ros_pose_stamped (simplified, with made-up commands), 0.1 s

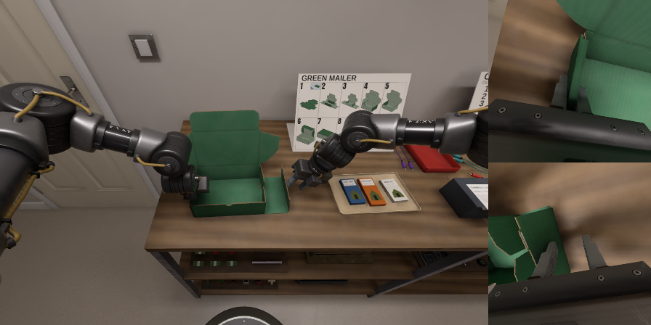R 542 -175 38, 12 34 -93, 5 -94 -34, 43. L 536 165 27, 47 2 -88, 5 -100 0, 9. Base. Head 0 49. Camera 126 -1 628, 66 0 -75, 0 -100 0
right_pose: {position: {x: 0.5425, y: -0.1753, z: 0.0378}, orientation: {x: -0.983, y: -0.012, z: -0.062, w: 0.173}}
right_gripper: {position: 0.0427}
left_pose: {position: {x: 0.5359, y: 0.1645, z: 0.0266}, orientation: {x: -0.970, y: -0.026, z: -0.240, w: 0.005}}
left_gripper: {position: 0.0095}
base: {forward: 0.0000, left: 0.0000, turn_left: 0.000}
head: {pan: 0.002, tilt: 0.849}

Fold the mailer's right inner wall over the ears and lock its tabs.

right_pose: {position: {x: 0.5453, y: -0.1723, z: 0.0260}, orientation: {x: -0.989, y: -0.013, z: -0.075, w: 0.129}}
right_gripper: {position: 0.0429}
left_pose: {position: {x: 0.5375, y: 0.1645, z: 0.0173}, orientation: {x: -0.965, y: -0.023, z: -0.260, w: 0.004}}
left_gripper: {position: 0.0089}
